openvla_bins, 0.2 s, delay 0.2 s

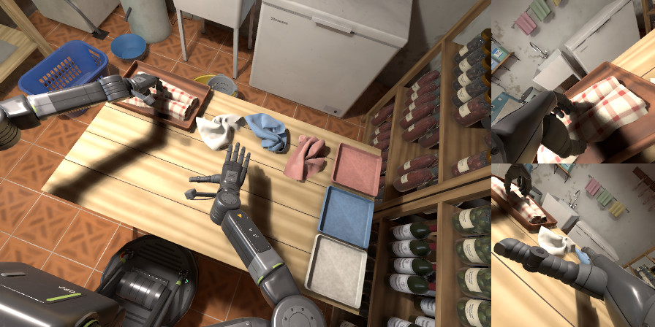R -58 40 825, -5 13 99, 19 -97 14, 96, tips 123 4 33, 27 143 97, 4 156 99, -18 145 98, -39 126 82. L -360 -268 935, -5 25 97, -37 90 -25, 58, tips 15 -10 124, 21 -83 125, 4 -84 125, -13 -84 122, -28 -86 109. Base. Camera 858, 9 -38 -92

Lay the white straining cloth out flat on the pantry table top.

128 128 128 128 128 128 255 128 128 128 128 128 128 128 128 128 128 128 128 128 128 128 133 132 113 126 129 133 154 128 128 128 128 128 128 128 128 128 128 128 128 128 128 128 128 128 128
